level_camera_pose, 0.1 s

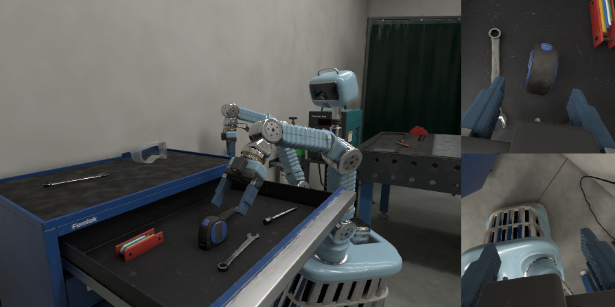R -4 276 1381, 0 100 0, -15 0 99, 94. L -9 255 643, -46 74 -49, -74 -1 67, 73. Camera 1190, 0 19 98, 100 2 0
R499569595500600500485500599094 L498564411454574451426499567073

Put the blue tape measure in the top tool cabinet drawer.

L502559415455574451426499567077
